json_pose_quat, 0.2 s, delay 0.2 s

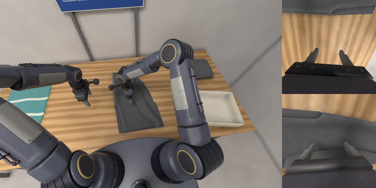R 486 19 49, 0 0 -100, 96 29 0, 99. L 448 247 132, -1 0 -100, -100 1 1, 71. Base. Head -8 58. Camera 42 -8 778, 52 -7 -85, -14 -99 0
{"right": {"position": [0.486, 0.019, 0.049], "rotation": [0.000, 0.597, 0.802, 0.000], "gripper": 0.099}, "left": {"position": [0.448, 0.247, 0.132], "rotation": [0.001, 0.704, -0.710, -0.003], "gripper": 0.071}, "base": [0.000, 0.000, 0.000], "head": [-0.139, 1.012]}

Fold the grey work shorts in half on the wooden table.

{"right": {"position": [0.488, 0.014, 0.037], "rotation": [0.001, 0.597, 0.802, 0.001]}, "left": {"position": [0.448, 0.246, 0.132]}}
